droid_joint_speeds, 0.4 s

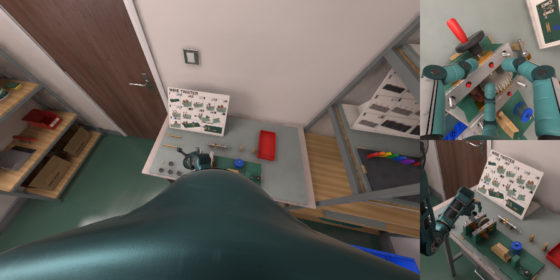R joints -13 -9 110 29 -80 70, 421 103 127, 54 -7 -84, 31 -91 27, 41, tips 0 -29 153, 25 14 152, -25 14 153. Torso joints 834. Base. Camera 96 4 912, 50 3 -87, 7 -100 0

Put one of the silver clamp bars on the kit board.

[0.00, 0.00, -0.10, 0.01, 0.10, -0.05, 0.73, 0.000, 0.000, 0.000, 0.000, 0.000, 0.000, 0.000, 0.000, 0.000, 0.000, 0.000, 0.000, 0.000]
